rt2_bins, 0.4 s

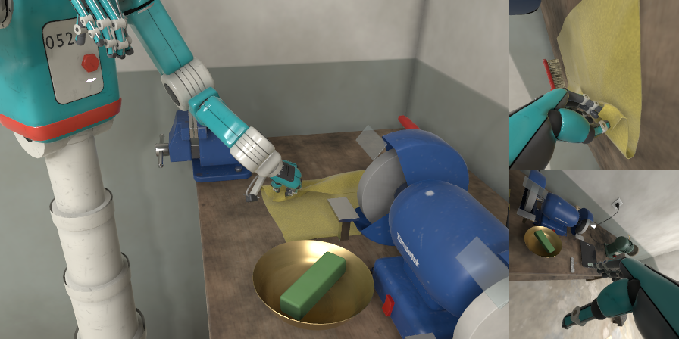R 294 -101 380, 0 0 -100, 100 0 0, 63, tips 10 -8 81, 14 69 82, 3 70 83, -8 70 80, -19 69 68. L 310 254 23, -45 43 -78, -82 -55 16, 10, tips 10 -21 82, 14 -41 83, 3 -41 83, -8 -41 80, -18 -41 72. Camera 713 -398 492, -52 71 -48, 81 59 0

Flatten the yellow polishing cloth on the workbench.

0 128 128 128 128 128 128 0 128 128 128 128 128 128 128 128 128 128 128 128 128 128 128 133 124 131 128 128 128 153 128 133 128 128 122 128 128 122 128 128 121 128 128 122 128
